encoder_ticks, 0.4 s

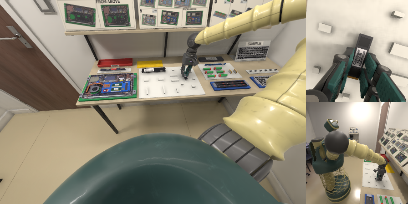R joints 164 55 -7 114 -65 -56 42, 582 -550 36, 0 0 -100, 38 92 0, 22. Torso joints 506. Base. Head -27 54. Camera 116 -34 541, 53 -27 -81, -45 -89 0
3914,2676,1973,3345,1305,1409,2525,22,506,0,0,2048,1741,2660

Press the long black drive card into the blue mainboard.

3868,2625,2055,3379,1331,1417,2598,13,506,0,0,2048,1741,2660
